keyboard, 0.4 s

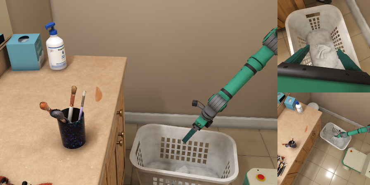R 280 1065 1254, -35 90 24, 57 0 82, 113. Camera 1457, 0 54 84, 100 0 0

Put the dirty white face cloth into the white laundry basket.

> d6 r62 s5 z15
